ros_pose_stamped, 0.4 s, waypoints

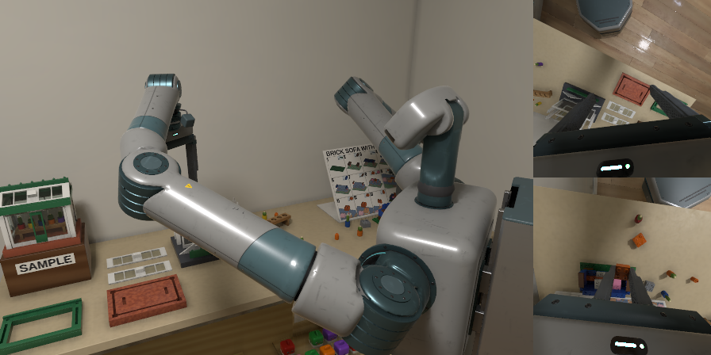R 288 -703 914, -1 1 -100, 58 81 1, 30. L 668 82 1164, 0 0 -100, 0 100 0, 128. Base. Camera -84 763 1561, 53 -77 -35, -83 -55 -2
right_pose: {position: {x: 0.2875, y: -0.7033, z: 0.9143}, orientation: {x: -0.305, y: -0.952, z: -0.005, w: 0.005}}
right_gripper: {position: 0.0305}
left_pose: {position: {x: 0.6678, y: 0.0818, z: 1.1637}, orientation: {x: 0.000, y: -1.000, z: -0.001, w: 0.000}}
left_gripper: {position: 0.1280}
base: {forward: 0.0000, left: 0.0000, turn_left: 0.000}

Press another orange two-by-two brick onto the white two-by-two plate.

right_pose: {position: {x: 0.3080, y: -0.7841, z: 0.9102}, orientation: {x: -0.282, y: -0.959, z: -0.002, w: -0.001}}
right_gripper: {position: 0.0000}
left_pose: {position: {x: 0.6676, y: 0.0827, z: 1.1639}, orientation: {x: 0.002, y: -1.000, z: 0.000, w: 0.001}}
base: {forward: -0.0001, left: -0.0001, turn_left: -0.001}
